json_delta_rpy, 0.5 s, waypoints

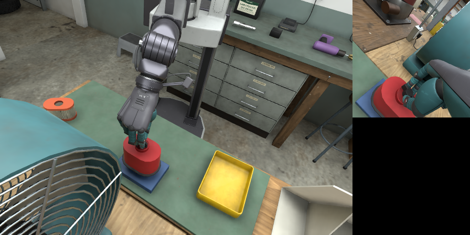R 780 112 157, 0 0 -100, 100 -7 0, 9, tips 16 35 122, 23 61 122, 6 57 123, -8 28 64, -17 31 56. Camera 1111 240 610, -70 -10 -71, -28 95 13

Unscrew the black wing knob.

{"arm": {"position": {"x": 0.9, "y": -1.0, "z": 2.9}, "rotation": {"roll": 0.4, "pitch": -0.2, "yaw": 21.6}, "grip": 0.00, "thumb": {"thumb_x": -0.2, "thumb_y": 19.2, "thumb_z": -8.4}, "index": {"index_x": -0.9, "index_y": -6.9, "index_z": -1.2}, "middle": {"middle_x": -0.7, "middle_y": -9.2, "middle_z": -4.2}, "ring": {"ring_x": -0.2, "ring_y": 0.0, "ring_z": -0.7}, "little": {"little_x": 0.5, "little_y": -0.3, "little_z": 1.0}}}
